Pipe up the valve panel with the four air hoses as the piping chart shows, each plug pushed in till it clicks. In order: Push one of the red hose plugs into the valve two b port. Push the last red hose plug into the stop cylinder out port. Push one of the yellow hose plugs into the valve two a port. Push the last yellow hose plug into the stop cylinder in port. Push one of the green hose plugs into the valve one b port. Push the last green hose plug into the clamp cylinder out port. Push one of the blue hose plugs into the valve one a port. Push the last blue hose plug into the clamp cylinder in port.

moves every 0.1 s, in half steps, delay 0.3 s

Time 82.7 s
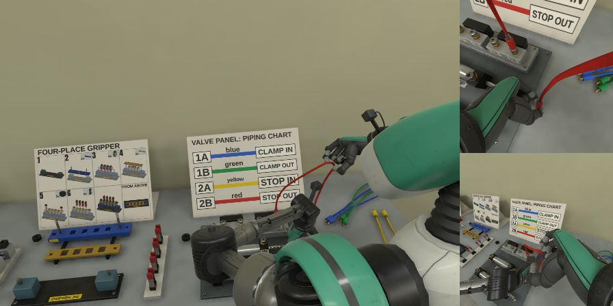C527 R564628472435574485477500597018t517523606i517570608m507544574r490540566l479539559e650656422 L557697472558581505567456440002t515466624i516442626m506455563r490457556l478458551e486631395

R560470491 L467462510506504500500e472480488
R575486479 L445462517511510499500e463482479
R582500469 L426468524513514498500e456484468
R581508468 L413472525516516497500e452486460
R568510473 L404474527518516498500e453488459
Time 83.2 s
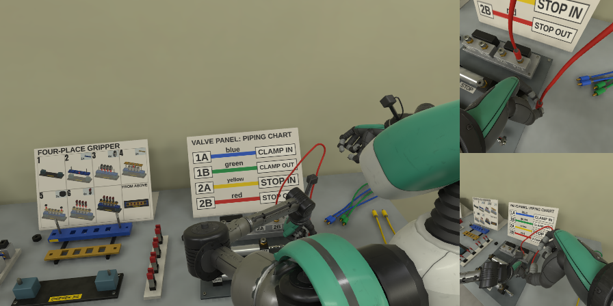C527 R575620471435574485477499597019t517523606i517570608m507544574r490540566l479539559e653653424 L552690474558581507565458437002t515466624i516442626m506455563r490457556l478458550e483628394

R549508481 L400476527520516498500e457490460
R531506489 L399476529520518498500
R514502496 L400478521520518498500
L402480509520516498500
R501500498 L404480491520516498500
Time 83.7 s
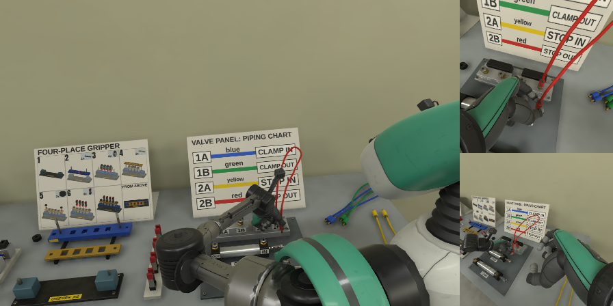C527 R593621464434574486478499597019t517523606i517570608m507544574r490540566l479539559e664657413 L528683481561579510554468422002t515466624i516442626m506455563r490457556l478458550e471624384

L403482473520518498500
L407480458520518498500e461494428
L408476448520516498500e463492424
L409476446520516498500
L410482448518518498500
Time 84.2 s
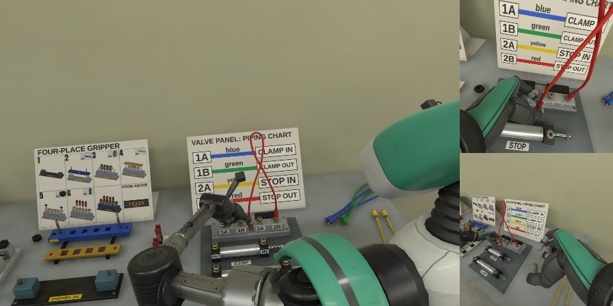C527 R594622463435574485477500597019t517523606i517570608m507544574r490540566l479539559e664657412 L500677478564575514539483410002t515466624i516442626m506455563r490457556l478458550e459623367

L422488456515516499500
L440498465513514498500
L465510478511510499500
L485520489506506500500
L501520498
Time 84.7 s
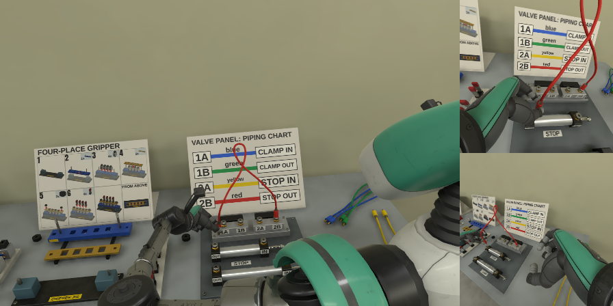C527 R594622463435574485477500597019t517523606i517570608m507544574r490540566l479539559e664657412 L479673467567572516527497404002t515466624i516442626m506455563r490457556l478458550e454624352

L506514500
L506506502
hold
hold
hold
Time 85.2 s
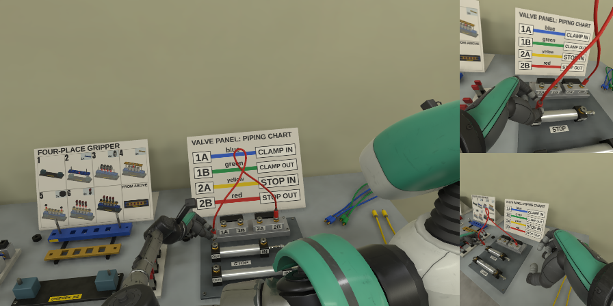C527 R594622463435574485477500597019t517523606i517570608m507544574r490540566l479539559e664657412 L478677465568572517524500403002t515466624i516442626m506455563r490457556l478458550e455627351

hold
hold
hold
hold
hold
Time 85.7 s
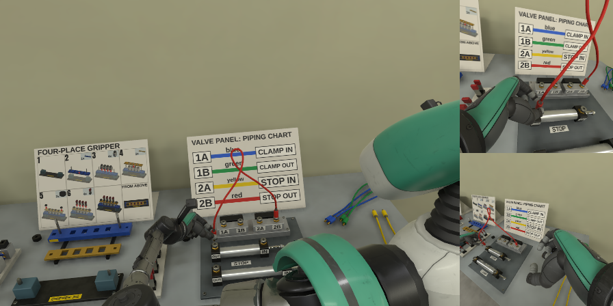C527 R594622463435574485477500597019t517523606i517570608m507544574r490540566l479539559e664657412 L478677465568572517524500403002t515466624i516442626m506455563r490457556l478458550e455627351

hold
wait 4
L498504499500500494500
L498508499502500488500
L500512500
L502510501
